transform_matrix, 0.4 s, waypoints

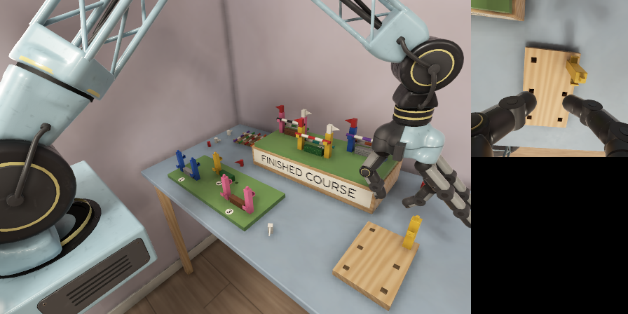R 629 -348 167, 0 -4 -100, 6 -100 4, 30, tips 0 -28 176, 30 122 159, 0 26 178, -30 125 157. Base. Camera 114 -432 544, 56 66 -50, 72 -69 -12
matrix: 0.998 0.057 0.001 0.629 0.057 -0.998 -0.037 -0.348 -0.002 0.037 -0.999 0.167; gripper: 0.030; thumb: 0.000 -0.028 0.176; index: 0.030 0.122 0.159; middle: 0.000 0.026 0.178; ring: -0.030 0.125 0.157
base: 0.000 0.000 0.000

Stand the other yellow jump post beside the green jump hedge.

matrix: 1.000 -0.029 0.002 0.648 -0.028 -0.998 -0.048 -0.399 0.003 0.048 -0.999 0.157; gripper: 0.031; thumb: 0.000 -0.029 0.175; index: 0.030 0.125 0.156
